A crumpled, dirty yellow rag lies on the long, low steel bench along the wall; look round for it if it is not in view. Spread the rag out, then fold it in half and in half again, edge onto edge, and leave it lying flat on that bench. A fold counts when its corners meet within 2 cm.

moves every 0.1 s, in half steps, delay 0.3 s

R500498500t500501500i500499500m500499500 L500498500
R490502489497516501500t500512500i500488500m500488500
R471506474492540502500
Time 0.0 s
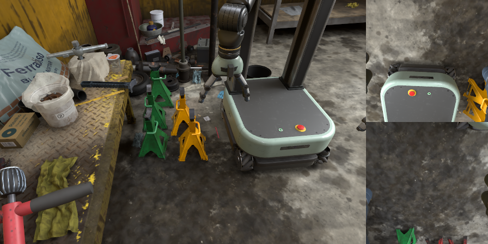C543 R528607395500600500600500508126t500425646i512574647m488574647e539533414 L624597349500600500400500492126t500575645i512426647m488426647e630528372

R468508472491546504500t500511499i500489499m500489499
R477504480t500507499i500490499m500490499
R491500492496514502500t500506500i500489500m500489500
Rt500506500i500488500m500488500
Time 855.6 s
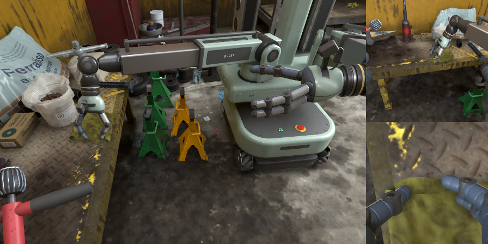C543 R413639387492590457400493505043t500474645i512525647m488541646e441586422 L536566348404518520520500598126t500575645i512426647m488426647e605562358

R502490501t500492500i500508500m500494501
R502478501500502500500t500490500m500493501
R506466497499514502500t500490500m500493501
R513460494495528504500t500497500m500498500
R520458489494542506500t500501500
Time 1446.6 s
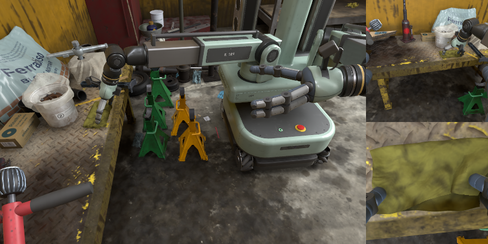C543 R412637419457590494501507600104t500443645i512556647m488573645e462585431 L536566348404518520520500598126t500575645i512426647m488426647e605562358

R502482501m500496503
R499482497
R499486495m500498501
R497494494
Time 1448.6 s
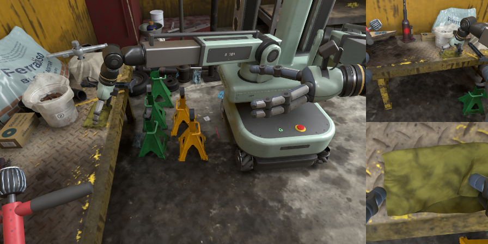C543 R411636415457590494501508600103t500443645i512556647m488569647e461584428 L536566348404518520520500598126t500575645i512426647m488426647e605562358

hold
hold
hold
hold
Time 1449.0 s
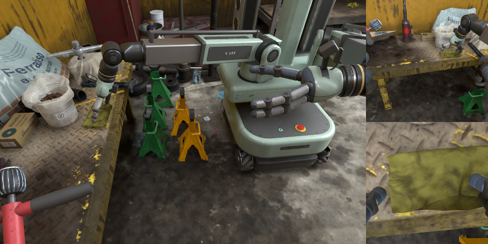C543 R411632415457590494501508600103t500443645i512556647m488569647e461581428 L536566348404518520520500598126t500575645i512426647m488426647e605562358

R500488507
R501482514
R502476520
R502476520
R504480514
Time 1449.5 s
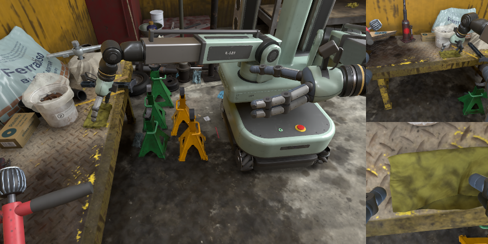C543 R411631415457590494501508600103t500443645i512556647m488569647e461580428 L536566348404518520520500598126t500575645i512426647m488426647e605562358

hold
hold
hold
hold
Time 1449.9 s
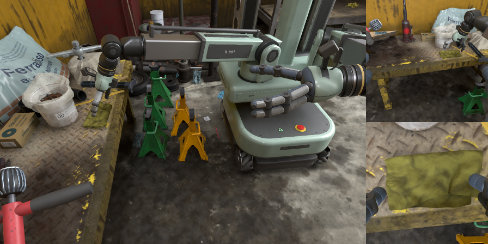C543 R411628419457590494501508600103t500443645i512556647m488569647e461577431 L536566348404518520520500598126t500575645i512426647m488426647e605562358

Rm500491501
Rm500489502
Rm500489502
Rm500490501
Rm500492500
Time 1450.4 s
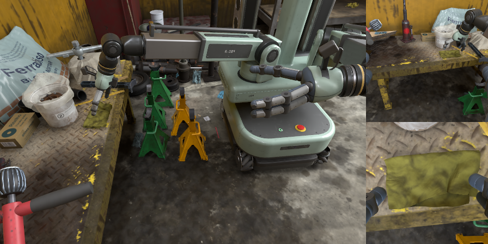C543 R412627419457590494501508600100t500443645i512556647m488565647e461577431 L536566348404518520520500598126t500575645i512426647m488426647e605562358

Rm500494499
Rm500494499
Rm500494499
Rm500495499
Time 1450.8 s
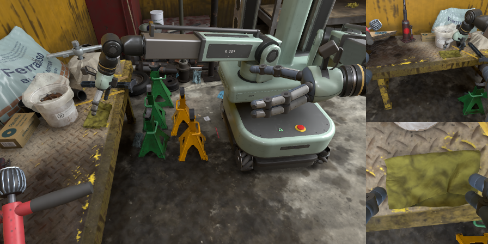C543 R412627419457590494501508600094t500443646i512556647m488553648e461577431 L536566348404518520520500598126t500575645i512426647m488426647e605562358

hold
hold
hold
R501504491509496501500
R500510479518492501500
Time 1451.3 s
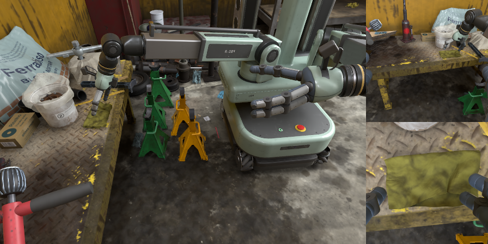C543 R412627419457590494501508600091t500443646i512556647m488546647e461577431 L536566348404518520520500598126t500575645i512426647m488426647e605562358

R500516472524488502500
R499518469526488503500
R500518468526488503500
R501518470526488503500
R501516478524492502500
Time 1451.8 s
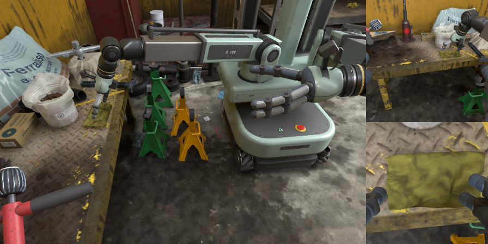C543 R411629416457590499498500600091t500443646i512556647m488546647e461578426 L536566348404518520520500598126t500575645i512426647m488426647e605562358

R501514487521496500500
R501514491519498499500
R500512496516498500500
R502508501
